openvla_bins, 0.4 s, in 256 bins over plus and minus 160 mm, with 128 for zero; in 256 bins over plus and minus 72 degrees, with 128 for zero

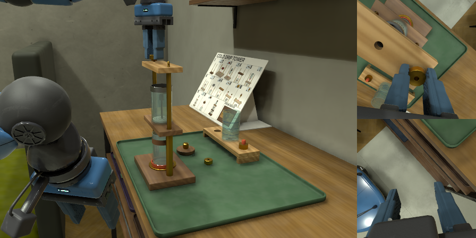R -133 153 481, 10 72 68, 98 6 -21, 50. L -64 -169 789, 0 96 28, -73 -19 65, 23. Base. Camera 378, 0 -96 -29

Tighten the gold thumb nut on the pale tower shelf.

128 128 128 128 128 128 137 128 128 129 128 210 152 0 128 128 128
